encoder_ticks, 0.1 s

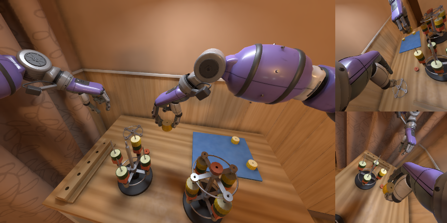R joints 109 37 -87 105 98 -59 -2, 438 2 262, 0 -1 -100, 33 94 -1, 31, tips 15 24 124, 24 69 125, 6 71 125, -10 43 56. L joints -54 120 64 82 139 -57 -63, 524 261 260, 13 -10 -99, -36 92 -14, 10, tips 15 -29 124, 15 -65 125, 7 -43 74, -10 -40 66. Torso joints 518. Base. Camera 116 0 532, 82 0 -57, 0 -100 0
3292,2470,1060,3248,3168,1378,2025,31,15,24,124,24,69,125,6,71,125,-10,43,56,1429,3418,2779,2975,3626,1405,1326,10,15,-29,124,15,-65,125,7,-43,74,-10,-40,66,518,0,0,2048

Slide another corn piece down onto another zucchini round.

3305,2422,1051,3292,3120,1394,2136,16,16,33,122,23,64,124,6,66,124,-10,42,56,1428,3418,2779,2975,3626,1405,1326,10,15,-29,125,15,-65,125,6,-43,74,-10,-40,66,519,0,0,2048
